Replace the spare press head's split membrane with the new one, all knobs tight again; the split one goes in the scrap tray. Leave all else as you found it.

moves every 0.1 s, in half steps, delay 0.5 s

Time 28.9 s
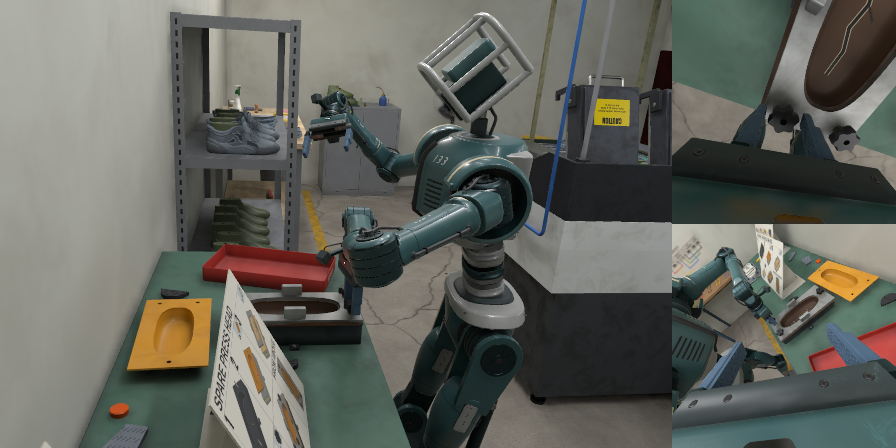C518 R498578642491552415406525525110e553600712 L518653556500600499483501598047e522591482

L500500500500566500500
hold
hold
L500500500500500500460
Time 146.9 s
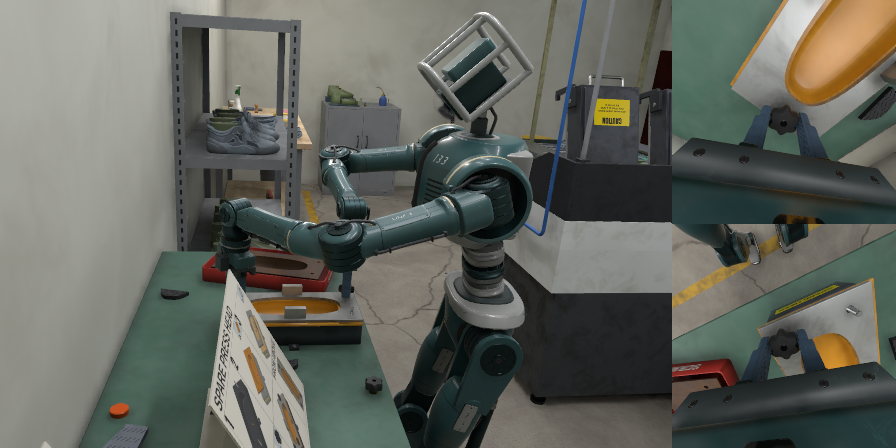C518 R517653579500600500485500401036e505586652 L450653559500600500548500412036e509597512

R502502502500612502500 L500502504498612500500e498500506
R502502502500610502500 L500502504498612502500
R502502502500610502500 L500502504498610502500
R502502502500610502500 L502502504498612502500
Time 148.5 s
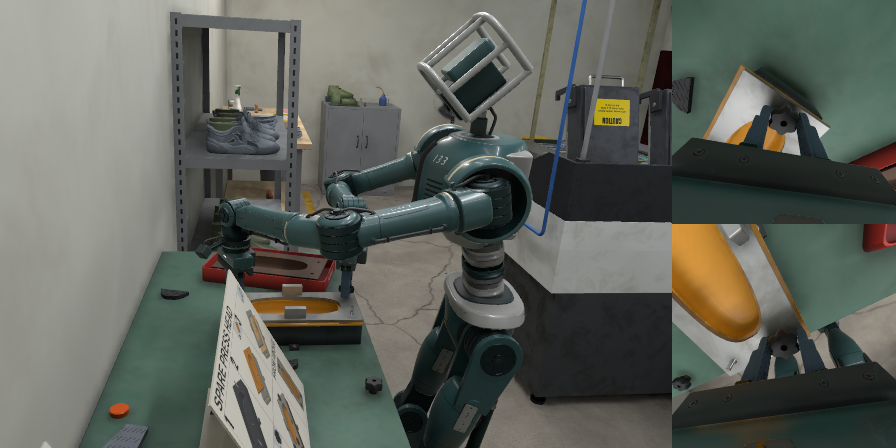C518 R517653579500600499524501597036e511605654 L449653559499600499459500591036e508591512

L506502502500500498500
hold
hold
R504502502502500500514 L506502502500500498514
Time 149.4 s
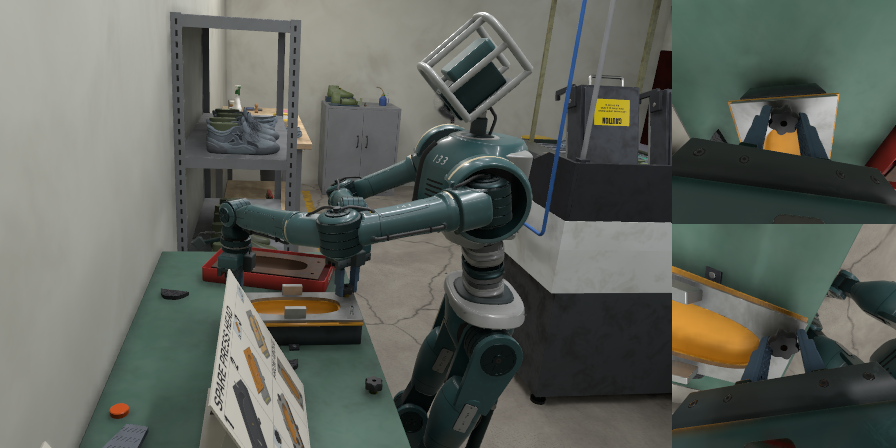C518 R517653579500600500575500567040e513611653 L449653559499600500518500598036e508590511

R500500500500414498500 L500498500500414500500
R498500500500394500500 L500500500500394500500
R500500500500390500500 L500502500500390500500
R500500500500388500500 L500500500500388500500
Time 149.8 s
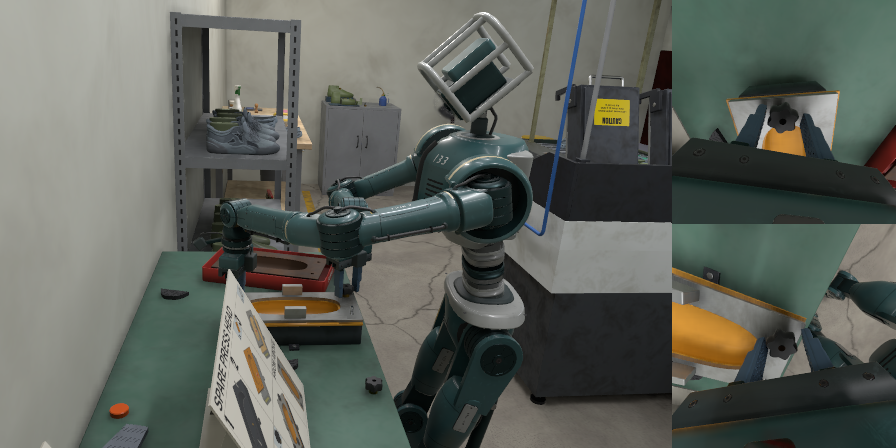C518 R517653579500600500574500567047e513611653 L450654559500600500518500598047e508590511

R500500500500388498500 L500500500500388500500
R498498500500390498500 L500500500502390500500
R498498500500390500500 L500500500502390500500
R500500500500390500500 L500500500500388500500e502514504
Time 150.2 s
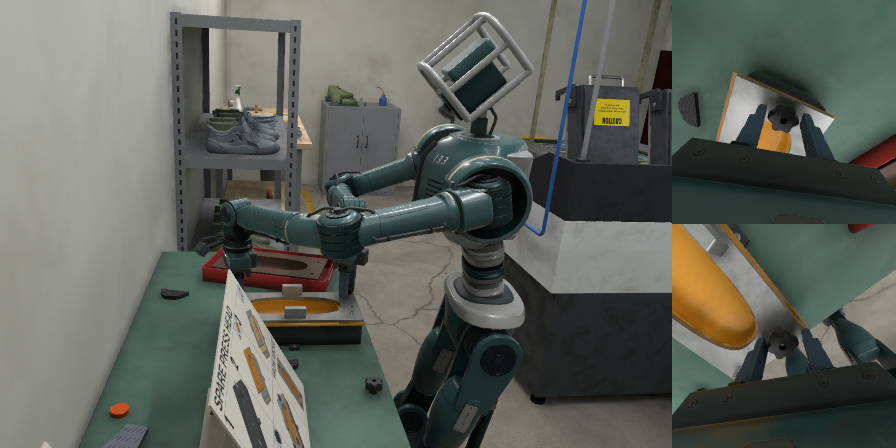C518 R517653579500600500513500599047e510605653 L450654559500600499450501586047e508591512

R502500500500390498500 L500500500500390500500
R500500500500388498500 L500500500500390500500
R500500498500390500500 L500500500500390502500
R500500500500390500500 L500500500500388502500
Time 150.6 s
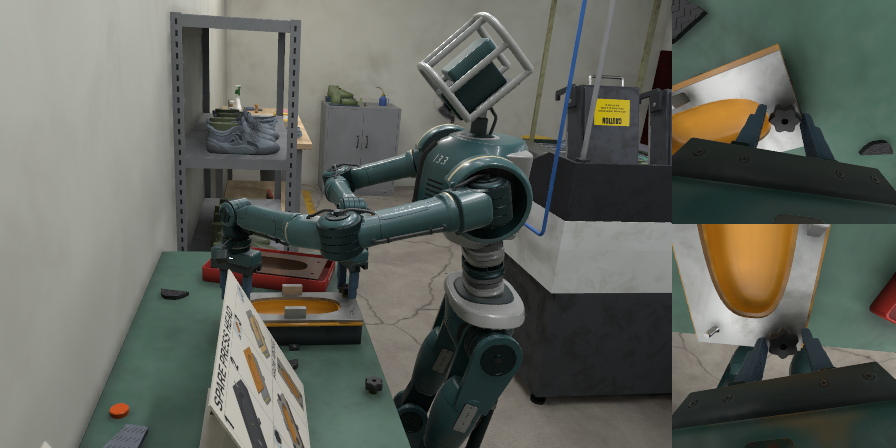C518 R517653579500600501445499583047e509601654 L450654559500600499406500533047e508592512

R500500500500388498500 L500500500500388500500
R498500500500388498500 L500500500502390500500
R498500498500390500500 L500500502502390500500
R500498500500390500500 L500500500500388500500
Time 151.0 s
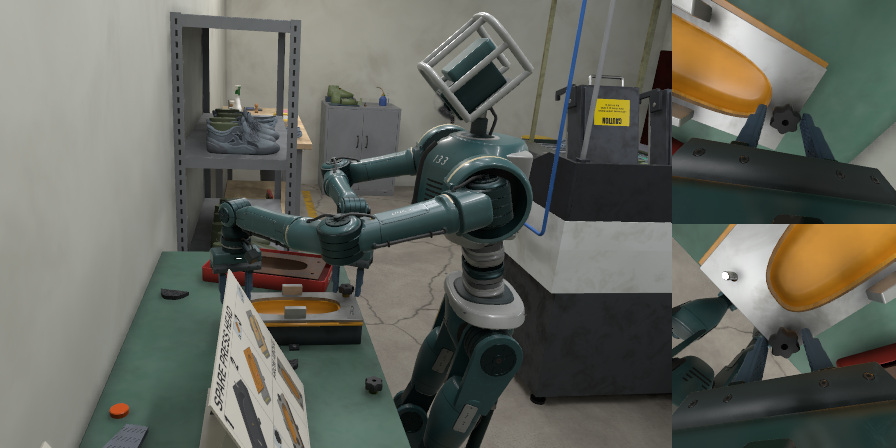C518 R517653579500600500402500518047e507595653 L450654559501600499411500455047e508594513

R502500500500390500500 L500500500500390500500
R500500500500390498500 L500500500500390500500
R500500500502388498500 L500500500500388500500
R498498500500388500500 L500500500502388500500
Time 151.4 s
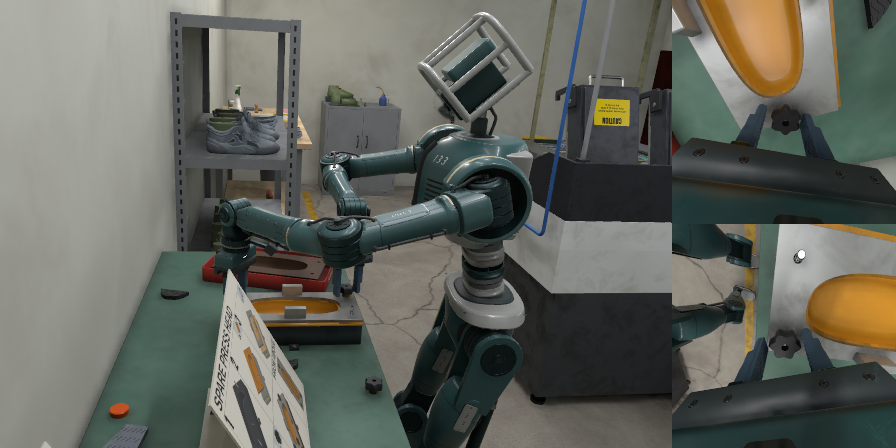C518 R517654579500600500419500441047e506591653 L450654559501600500471500404047e509595513

R500500500500390500500 L500500500502390500500
R500500500500390500500 L498500500500390500500
R500500500500388500500 L500500500500388500500
R500500500502388500500 L500500500500388500500
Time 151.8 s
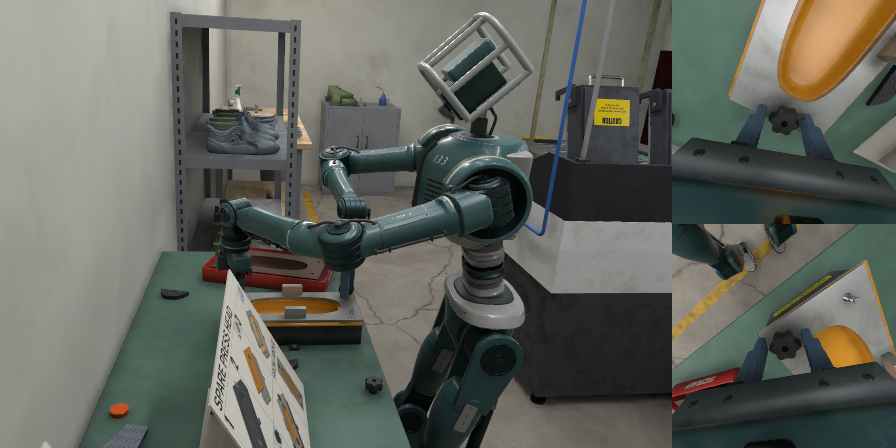C518 R517654579500600500486500401047e505587653 L450654559501600500549499413047e509597513

R500500500502396500500 L500500500500396500500
R500500498500434500500 L498500500500434500500
R500500500 L500500500500474500500
R500500500500496500500
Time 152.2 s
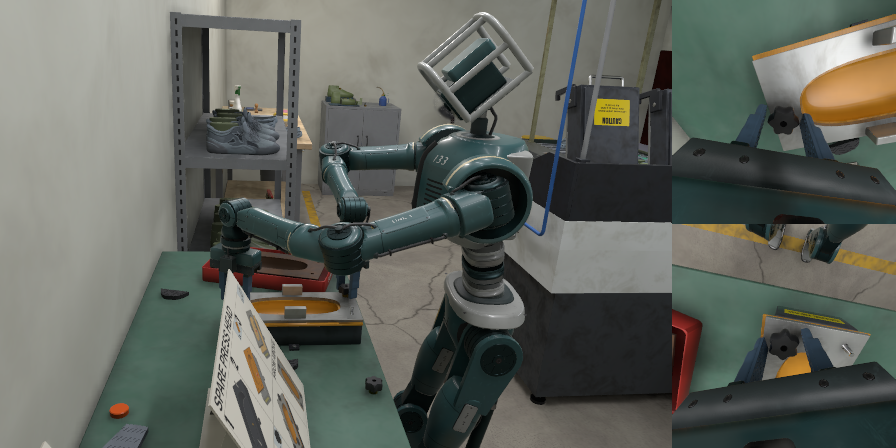C518 R517653579500600499561500421047e505584652 L450654559500600500597500475047e509599513

R500500500500500500460 L500500500500500500460
R500500500500500500460 L500500498500502500460
R500500500500500500460 L500500500500502500460
R500500500500500500463 L502500502500500500463
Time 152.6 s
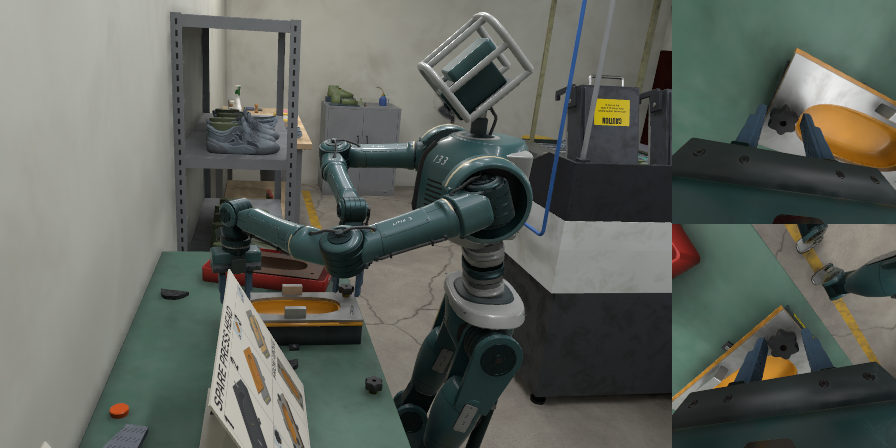C518 R517654579500600500595500469047e505581651 L450654559500600500594500534047e510601514

R500500500500508500500 L502500502500508500500
R500500500500546500500 L502500502500546500500
R500500500500586500500 L502500502500586500500
R500500500500606500500 L502500500500606500500
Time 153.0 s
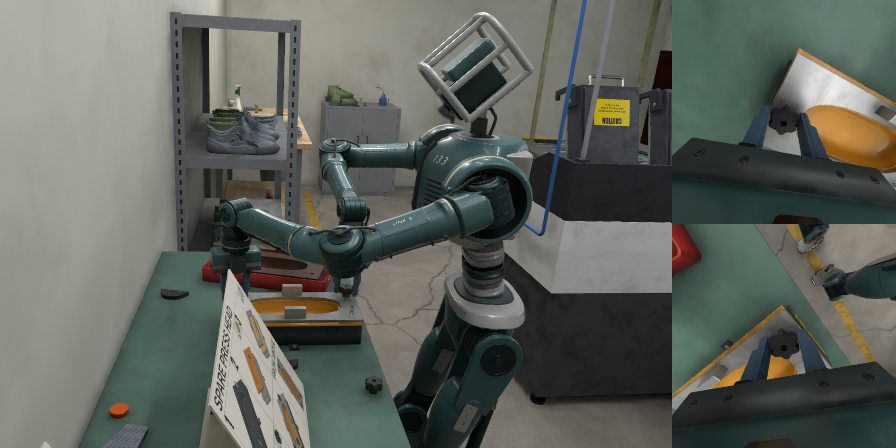C518 R517654579500600500595500470036e505581651 L450654559500600500594500534037e510601514

R500500500500610500500 L502500500498612500500
R500500500500612500500 L502500500498612500500
R500500500500612500500 L502500502498612500500
R500500500498612502500 L502500502498612500500e498496502
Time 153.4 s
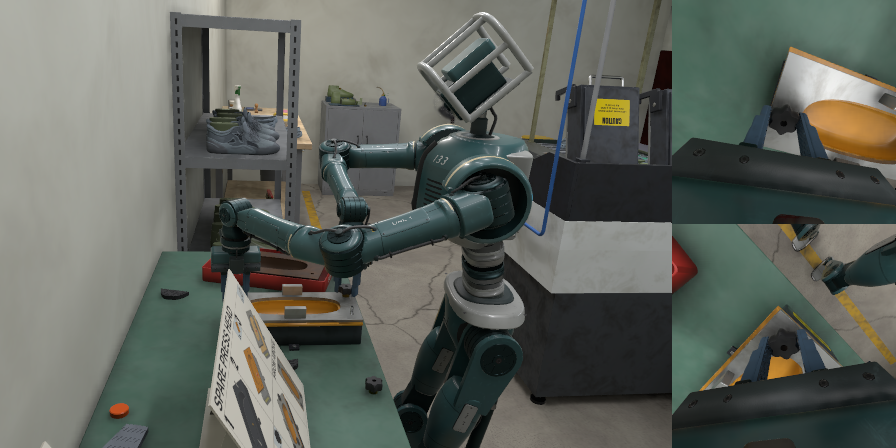C518 R517654579500600500587500450036e505582651 L450654559500600500599500513036e510600514

R500500500498610502500 L500500502498612500500
R502500500500610500500 L500500502498610500500
R502500500500610500500 L500500502498610500500
R502500502500612502500 L500500502498612500500
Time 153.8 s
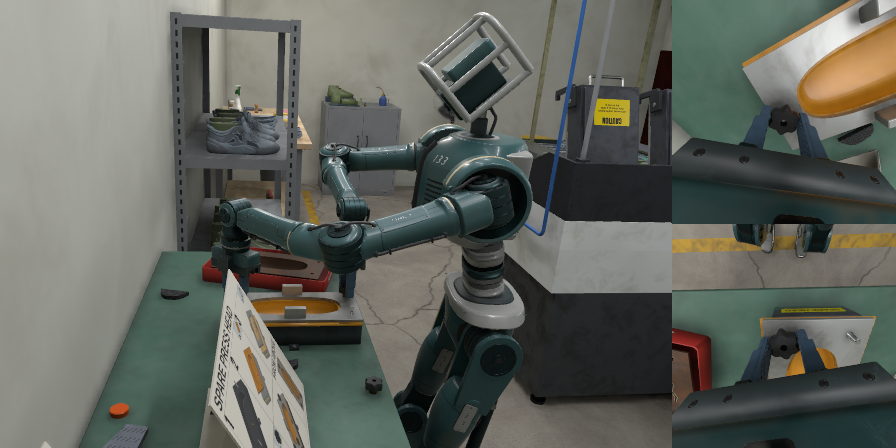C518 R517654579500600500524500403036e505585652 L450654559500600500579500438036e509598513

R502500502500612502500 L500500502498612500500
R502500502500610502500 L500500502498612500500
R502502502500610502500 L500500504498612500500
R502502502500612502500 L500500504498612500500
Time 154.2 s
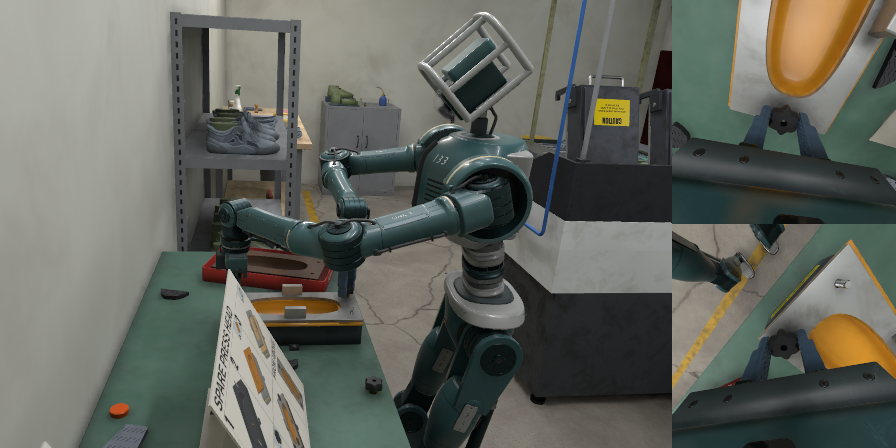C518 R517654579500600500439500421036e506589653 L450654559501600500500500400036e509596512

R502502502500612502500 L500500504498612502500
R502502502500610502500 L502502504498610502500
R502502502500610502500 L502502504498612502500
R502502502502610502500 L502502506500612500500
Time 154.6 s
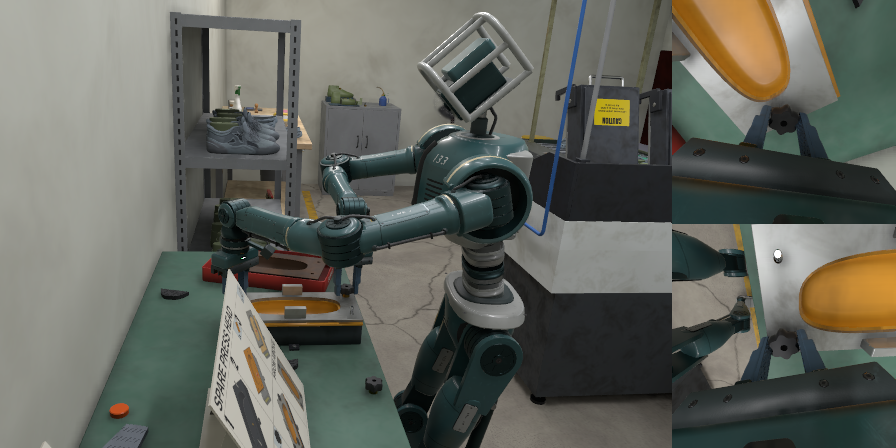C518 R517654579500600500402500479036e506592653 L450654559501600500435501424036e508595512

R502502502502610502500 L502502506500612500500
R502502502502612502500 L504502506500612500500
R504502502502610502500 L504502504500612500500
R504502502502610502500 L504502504500612500500
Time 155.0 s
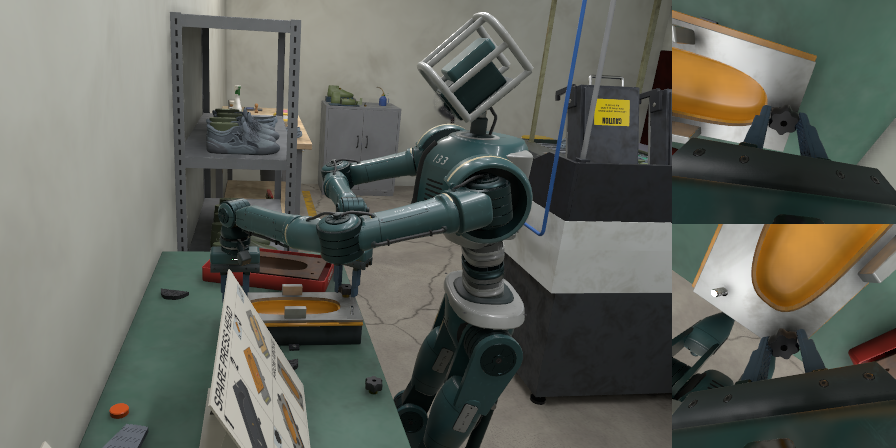C518 R517654579501600500417501556036e508597654 L450654559501600499400501494036e508593512

R504502502502610502500 L504502504498612500500
R504502502502610500500 L504502504498610500500
R504502502502604500500 L506502504500604500500
R504502502502566500500 L506502504500568500500
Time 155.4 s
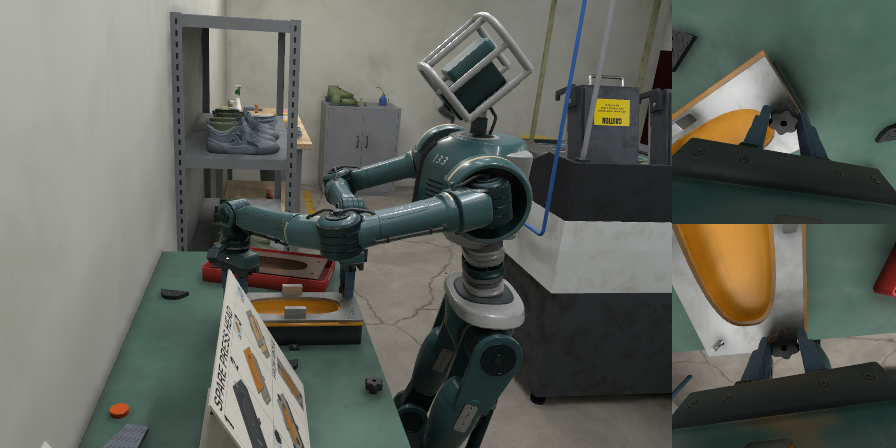C518 R517653579500600499493501600036e510604654 L449654559500600499434500575036e508591512

R504502502502526500500
hold
hold
R504502502502498500515 L506502502498500500514
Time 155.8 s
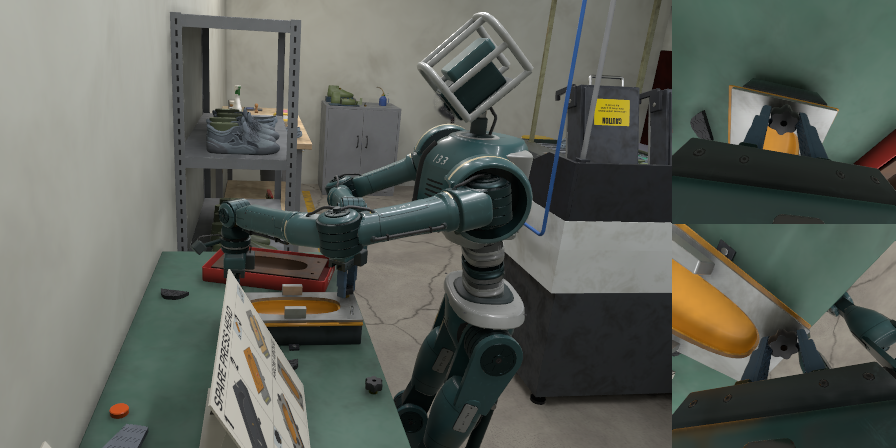C518 R517653579500600499559501581036e512608654 L449654559499600500497500600036e508590512

R504502502502498500511 L506502502500500500511
L500498500500500500500
hold
hold
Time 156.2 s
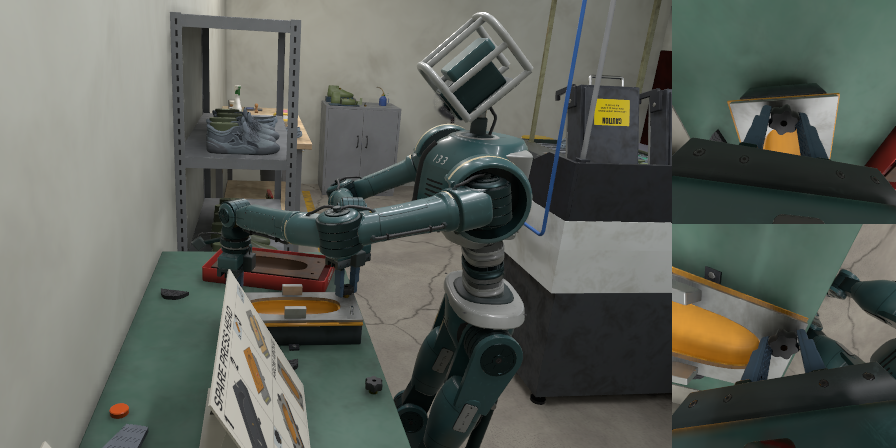C518 R517653579500600499575501567036e513611653 L449654559499600500518500598036e508590511

L500500500
R500500500502492500500 L500500500500492500500
R500500500500454500500 L500500500500454500500
R500500500500414498500 L500500500500414500500
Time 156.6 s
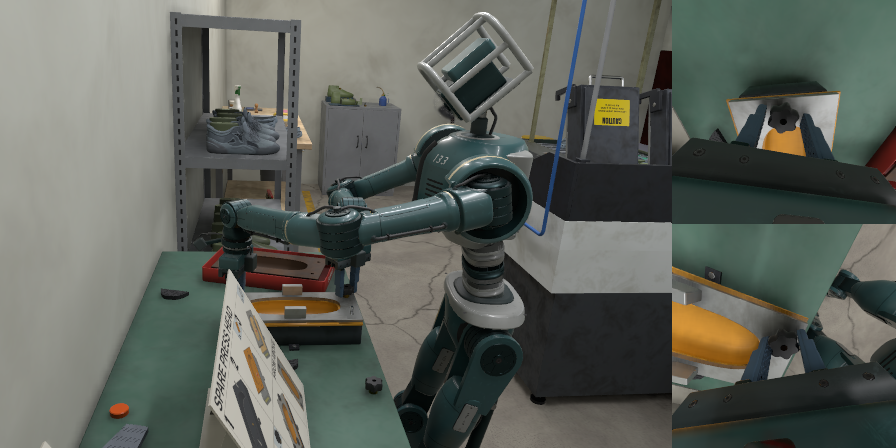C518 R517653579500600499575501567037e513611653 L450654559500600500518500598047e508590511

R500500500500394498500 L500500500500394500500
R498500500500390500500 L500500500500390500500
R498498500500390500500 L500500500500390500500e504510500
R500498500500388498500 L500500500502388500500
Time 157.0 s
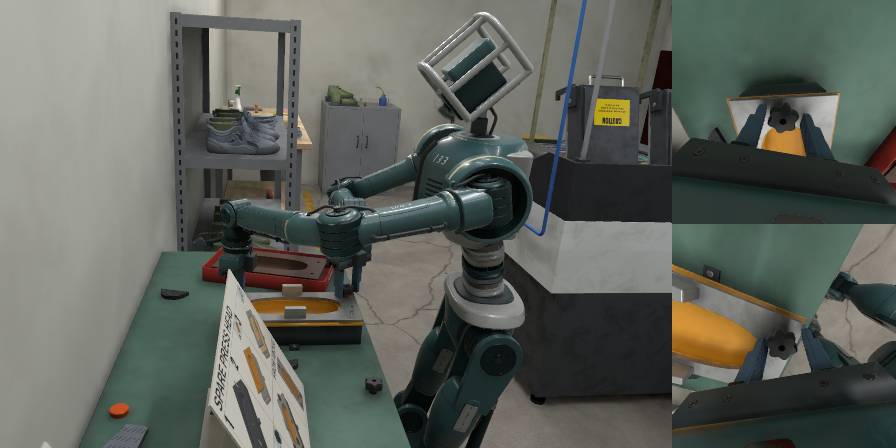C518 R517654579500600501571500571047e513611653 L450654559500600500513500599047e508590511

R500500498500390498500 L500502500502388502500
R500500500500390500500 L500502500500390500500
R500500500500390500500 L500500500500390500500
R500500500500390498500 L500498500500390500500
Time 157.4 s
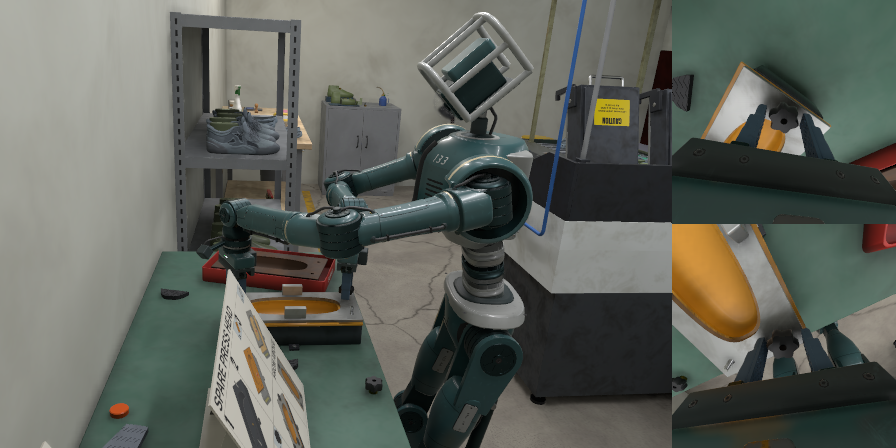C518 R517654579500600501502499600047e510605653 L450654559500600499441501581047e508591512

R500500500500390498500 L500500500500390500500
R500500500500388500500 L500500500502390500500
R500500500500388500500 L500500502500388502500
R500498500500390498500 L500500500500388500500
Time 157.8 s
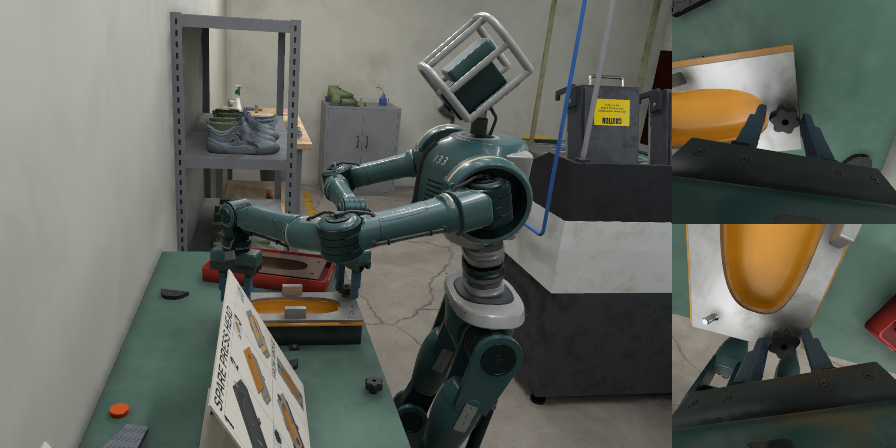C518 R517654579499600501429499571047e508599653 L450654559500600499401501513047e508592512

R498498500500390498500 L500500502500390500500
R498500500500390500500 L500500500500390500500
R500500500500388500500 L500500500500388502500e504514500
R500500500500388498500 L500500500502388502500
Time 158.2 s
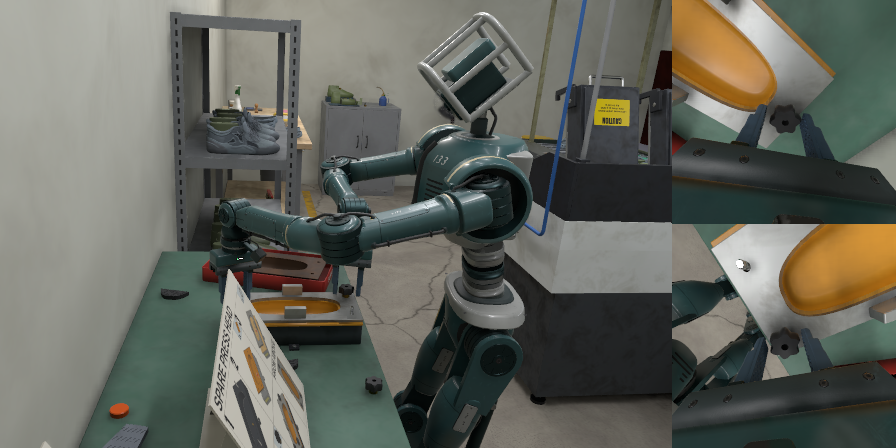C518 R517654579499600500401499488047e507593653 L450654559501600499428500430047e508594512

R500500500500390498500 L500500500502390500500
R500500500500390500500 L500500500500390500500
R500500498500390500500 L500500500500390500500
R500500500502388500500 L500500500500388500500
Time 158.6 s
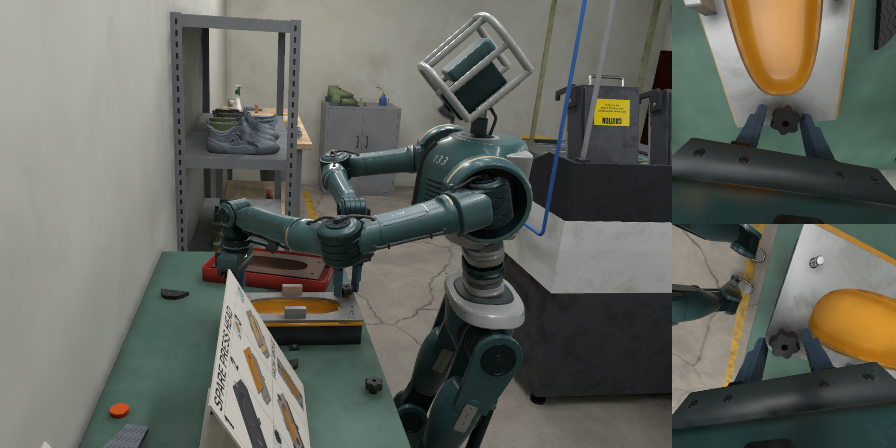C518 R517654579499600500432499427047e506590653 L450654559501600499491499400047e508595513

R500500500502388500500 L500500500502388500500
R500498500500390500500 L500500500502390500500
R500500500500390498500 L500500498500390500500
R500500500500396498500 L500500500500396500500
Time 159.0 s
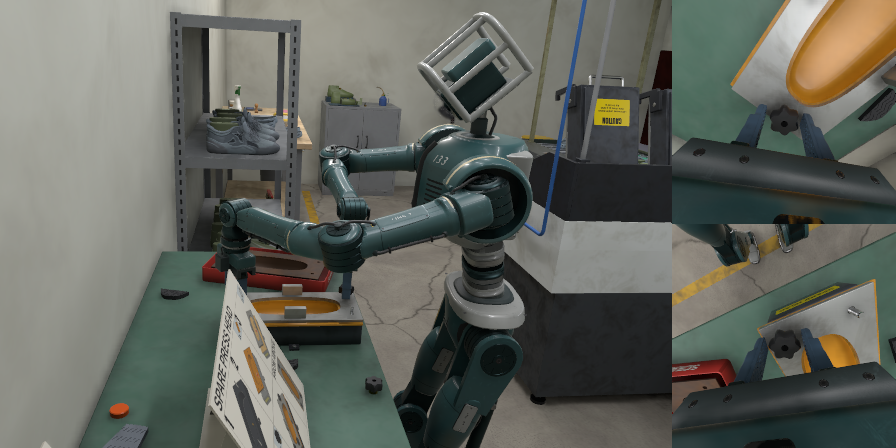C518 R517654579500600499506499400047e505586653 L450654559500600500565500424047e509597513

R500500500500434500500 L498500500500434500500
R500500500500474500500 L500500500500474500500
L500500500
R500500500500500500460 L500500500500500500460
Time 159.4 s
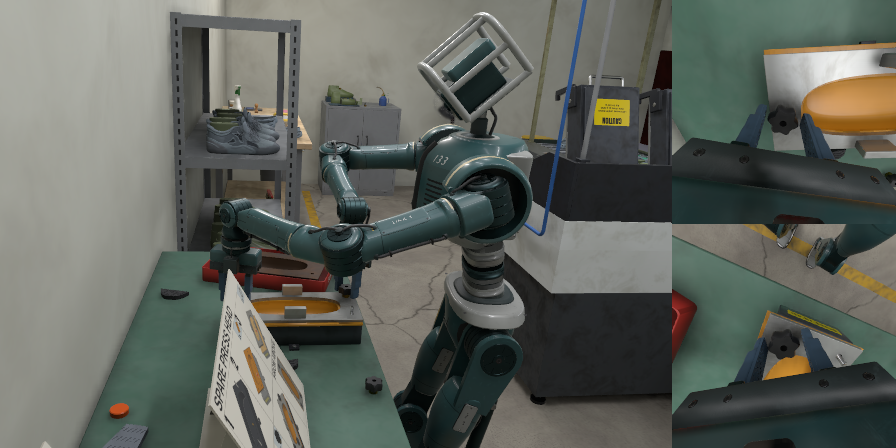C518 R517654579500600500576500435047e505583652 L450654559500600500600500495047e510600513

R500500500500502500460 L500500500500500500460
R500500500500500500460 L500500500500500500460
R500500500500500500490 L502500502500502500490
R500500500500508500490 L502500502500508500490
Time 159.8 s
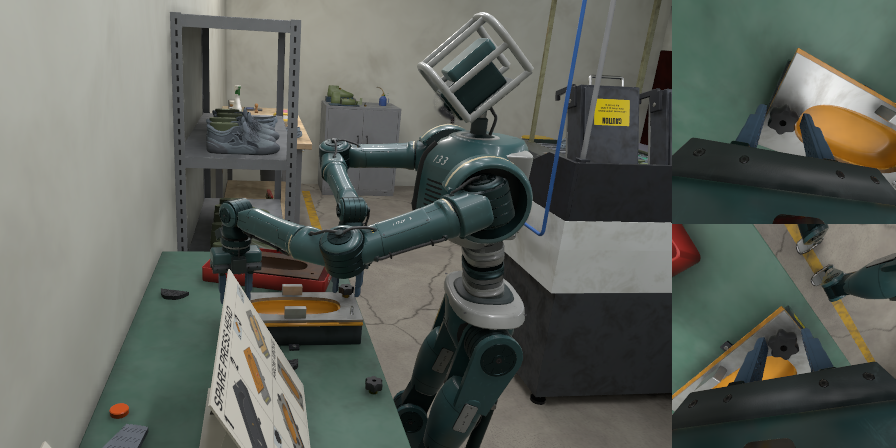C518 R517654579501600500595499470047e505581651 L450654559500600500594500534047e510601514

R500500500500546500490 L502500502500546500490
R500500500500586500500 L502500502500586500500
R500500500500606502500 L502500502500608500500
R500500500500610502500 L502500500498612500500
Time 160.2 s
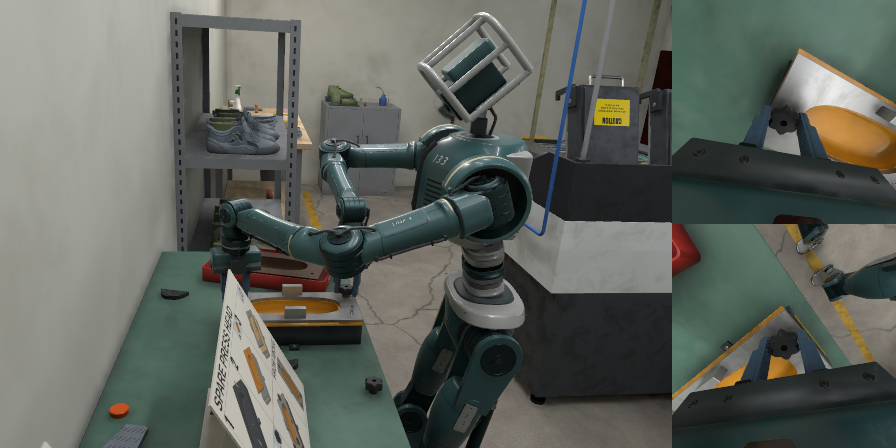C518 R517654579500600500595500470036e505581651 L450654559500600500594500534036e510601514

R500500500500610502500e500506502 L502500500498612500500
R500500500500612502500 L502500502498612500500
R500500500500612502500 L502500502498612500500
R500500500500612502500 L500500502498612500500
